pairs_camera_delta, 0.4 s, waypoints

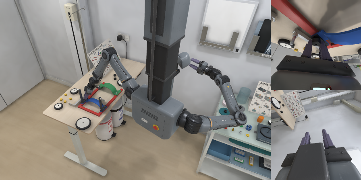R 452 -221 1605, -71 -51 49, 5 -73 -68, 44. L -472 65 1892, -49 71 50, 19 65 -74, 27. Base. Camera 2228, -1 -75 -66

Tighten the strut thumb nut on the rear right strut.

R: position x=+0 y=+0 z=+0 rotation rx=+0.0 ry=+0.0 rz=+0.0 | L: position x=+0 y=+0 z=+0 rotation rx=-0.4 ry=+12.7 rz=+11.1 grip=+10 | base forward=+0 left=+0 turn_left=+0.0
